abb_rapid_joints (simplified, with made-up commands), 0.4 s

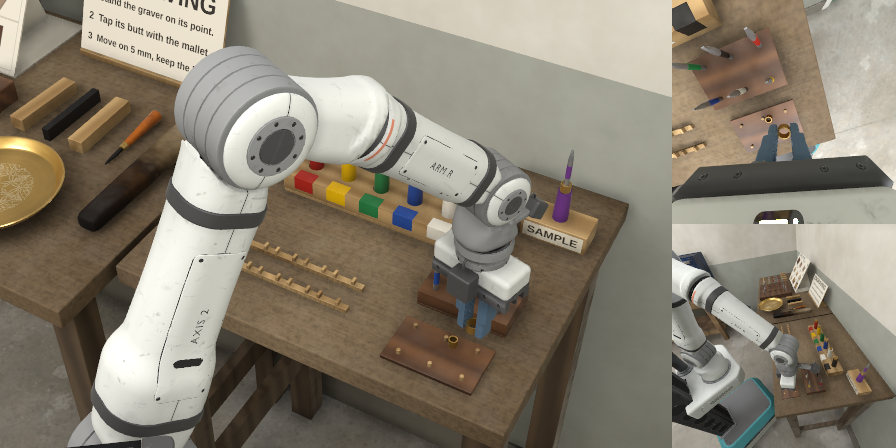R joints 62 18 115 0 47 -11, 273 -405 73, 0 0 -100, -78 -63 0, 17. Torso joints 380. Base. Camera -566 -135 1039, 73 -8 -68, -12 -99 -1
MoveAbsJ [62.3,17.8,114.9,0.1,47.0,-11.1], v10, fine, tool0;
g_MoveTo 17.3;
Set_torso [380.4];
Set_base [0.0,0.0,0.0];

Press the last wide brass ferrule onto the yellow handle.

MoveAbsJ [52.0,15.9,109.0,0.1,55.1,-4.5], v300, fine, tool0;
g_MoveTo 8.3;
